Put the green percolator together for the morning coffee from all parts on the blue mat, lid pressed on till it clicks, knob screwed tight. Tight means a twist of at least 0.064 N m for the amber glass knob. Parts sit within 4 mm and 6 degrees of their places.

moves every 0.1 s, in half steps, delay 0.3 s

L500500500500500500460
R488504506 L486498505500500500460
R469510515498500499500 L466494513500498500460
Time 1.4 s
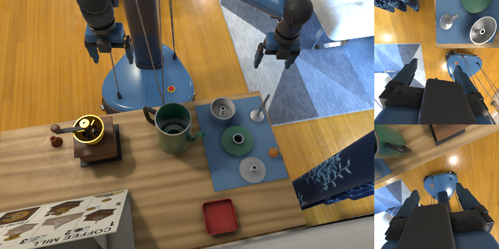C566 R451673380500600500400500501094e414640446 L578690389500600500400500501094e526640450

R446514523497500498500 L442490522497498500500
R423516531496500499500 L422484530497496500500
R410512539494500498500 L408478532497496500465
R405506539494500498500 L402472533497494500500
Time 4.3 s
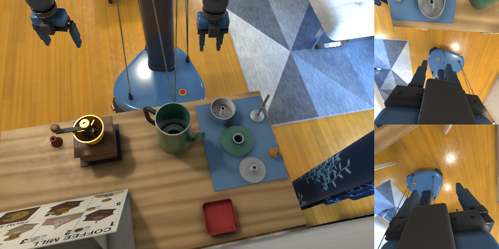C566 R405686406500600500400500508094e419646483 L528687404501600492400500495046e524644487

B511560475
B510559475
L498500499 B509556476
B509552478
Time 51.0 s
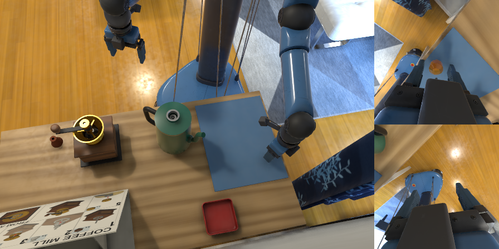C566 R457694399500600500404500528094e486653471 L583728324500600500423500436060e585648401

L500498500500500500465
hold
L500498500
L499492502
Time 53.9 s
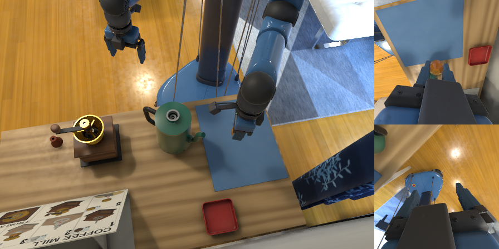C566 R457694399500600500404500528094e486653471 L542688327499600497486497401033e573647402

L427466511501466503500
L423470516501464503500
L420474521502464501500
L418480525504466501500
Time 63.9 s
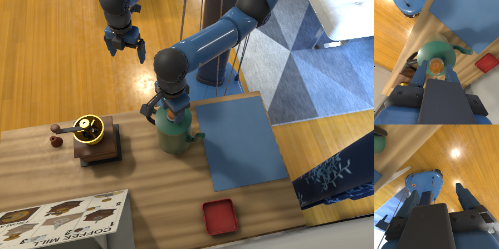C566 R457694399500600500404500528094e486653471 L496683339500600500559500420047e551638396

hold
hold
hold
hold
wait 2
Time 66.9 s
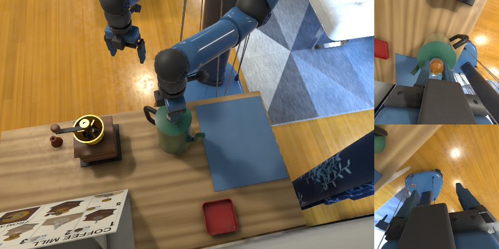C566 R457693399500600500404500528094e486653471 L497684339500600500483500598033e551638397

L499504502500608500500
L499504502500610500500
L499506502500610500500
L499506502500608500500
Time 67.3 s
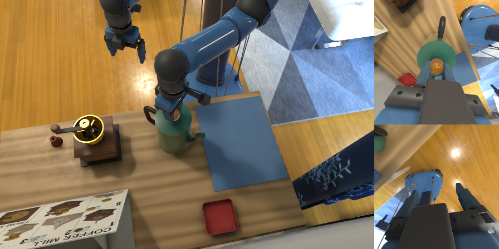C566 R457693399500600500404500528094e486653471 L497684339500600500561500579033e551638397

L499504502500608500500
L499504502500604500500
L499504502500588500500
L499504502500566500515
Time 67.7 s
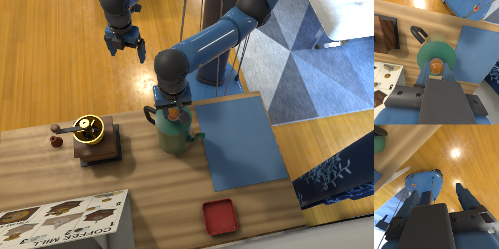C566 R457693399500600500404500528094e486653471 L496684339500600500600500507033e551638396

L499504502500536500514
hold
hold
hold
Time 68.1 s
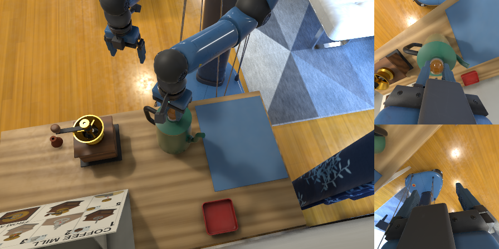C566 R457693399500600500404500528094e486653471 L496684339500600500587500450033e551638396

hold
L502500501500494500500
L502498501500464500500
L501496498500428500500
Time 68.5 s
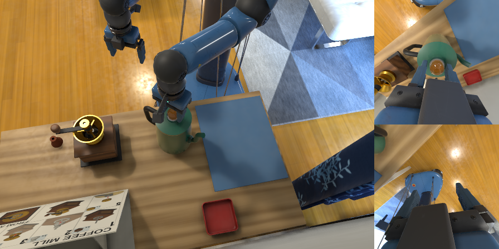C566 R457694399500600500404500528094e486653471 L496684339500600500586500449047e551638397

L501496498500406500500
L500498500500398500500
L499498502500402500500
L499498502500416500500
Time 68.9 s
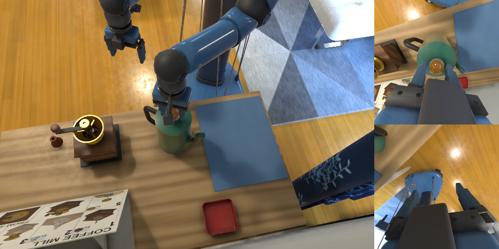C566 R457693399500600500404500528094e486653471 L496684339500600500599500484047e551638397

L502498501500450500500
hold
hold
L500500500500500500460
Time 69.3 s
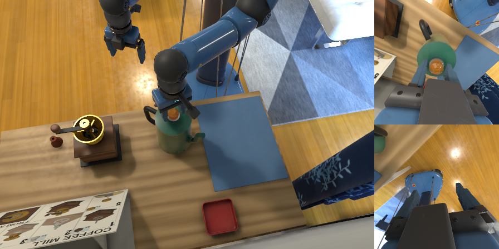C566 R457694399500600500404500528094e486653471 L496684339500600500587500549047e551638397

L498500499500500500460
L500498500500500500460
L500498500500500500460
L500500500500500500490
L500500500500502500490
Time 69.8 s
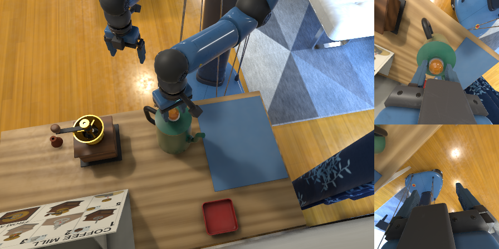C566 R457694399500600500404500528094e486653471 L497684339500600500585500552043e551638397

L500500500500506500490
L500500500500530500490
L499502502500558500500
L499502502500582500500
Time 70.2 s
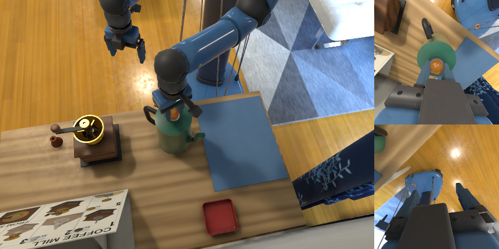C566 R457693399500600500404500528094e486653471 L496684339500600500586500551032e551638396

L500504500500594500500
L500504500500584500500
L499506502500566500500
L499506502500550500500
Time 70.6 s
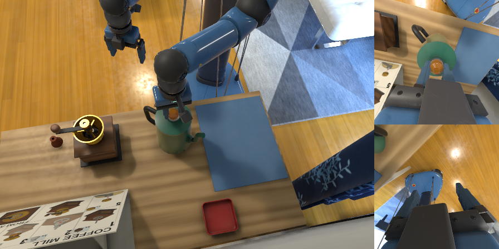C566 R457693399500600500404500528094e486653471 L496684339500600500599500513032e551638397

L499508502500538500500
L501508503500526500500
L501508503500518500500
hold
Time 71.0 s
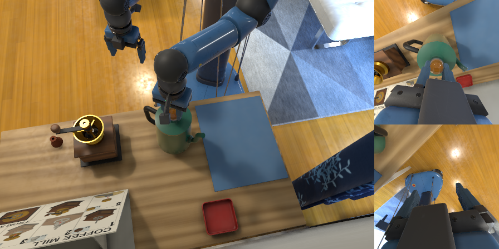C566 R457693399500600500404500528094e486653471 L496684339500600500592500462032e551638397

L502508501502506501500
hold
hold
hold
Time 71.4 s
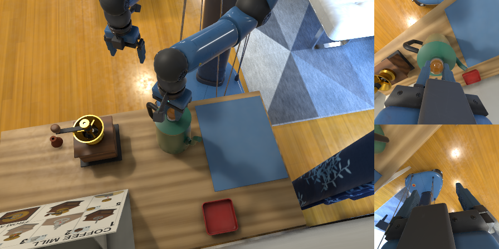C566 R457693399500600500404500528094e486653471 L496684339500600499587500450032e551638397

L502508501501502498528
hold
L502508501502500501500
hold
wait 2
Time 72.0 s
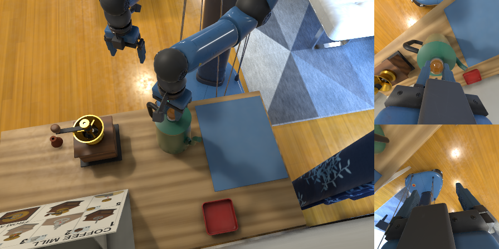C566 R457693399500600500404500528094e486653471 L496684339500600500586500449032e551638397

hold
hold
L500488500
L501470498
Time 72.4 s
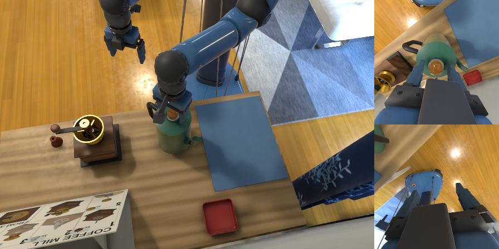C566 R457694399500600500404500528094e486653471 L496685339500600500586501449060e551638397

L503454493500496500500
L505444481498486499500
L515444465497478501500
L528454448499470502500
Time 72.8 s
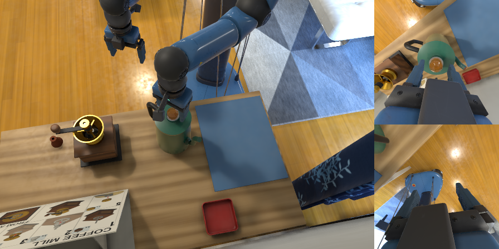C566 R457693399500600500404500528094e486653471 L497680339499600500586501449060e551638396

L539466440499466502500
L545476438497468501500
L551488444497468501500
L557498457500470500500
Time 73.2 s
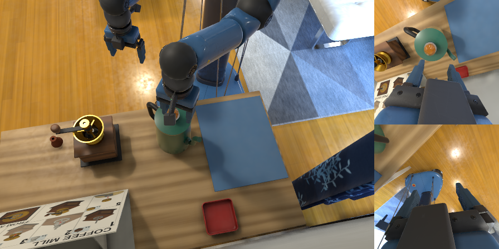C566 R457693399500600500404500528094e486653471 L501669330499600499594501466060e550634391

L557508472503474499500
L551518483503480497500
L535522492503486497500
L518520496503490499500
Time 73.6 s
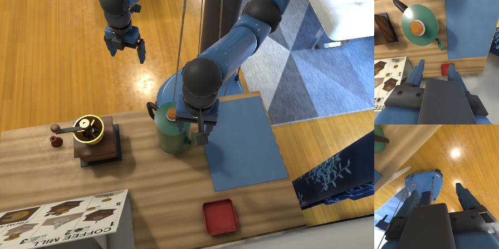C566 R457694399500600500404500528094e486653471 L513667319498600498599501490060e554632385

L509514499500494500500
hold
hold
hold
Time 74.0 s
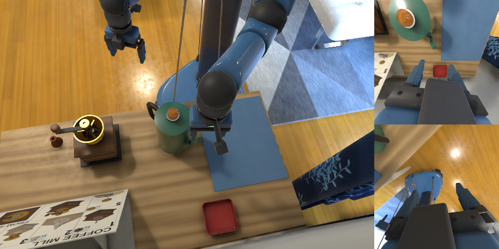C566 R457693399500600500404500528094e486653471 L520672317500600500600500500060e558633384

hold
hold
hold
hold
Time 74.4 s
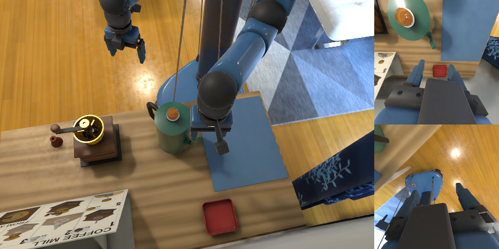C566 R457694399500600500404500528094e486653471 L520672317500600500600500500060e558634384

hold
hold
hold
hold
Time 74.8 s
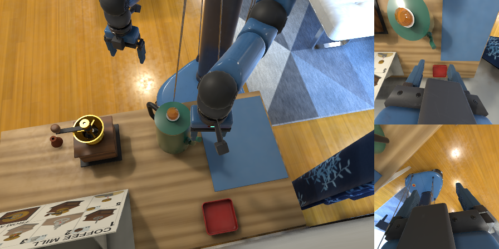C566 R457694399500600500404500528094e486653471 L520672317500600500600500500060e558634384

done
